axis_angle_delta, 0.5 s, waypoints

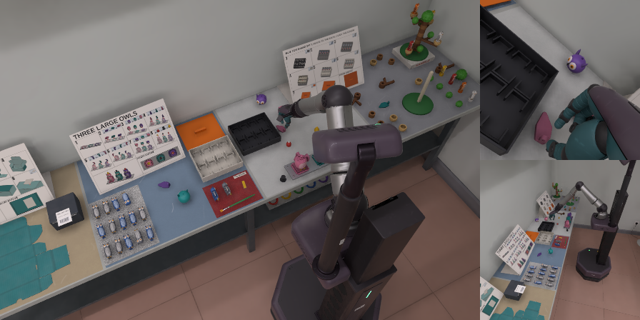R 677 -108 59, 0 0 -100, 100 6 0, 8, tips 15 30 125, 15 63 125, 7 44 74, -10 40 66, -21 39 59. Base. Camera -402 560 1526, 54 -21 -81, -43 -90 -5

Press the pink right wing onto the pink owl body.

position: 0.0 0.1 -3.6; gripper: 0.8; thumb: 0.0 0.0 0.0; index: 0.0 -0.1 0.0; middle: 0.0 -0.1 -0.1; ring: 0.0 0.0 0.0; little: 0.0 0.0 0.0
base: 0.0 0.0 0.0
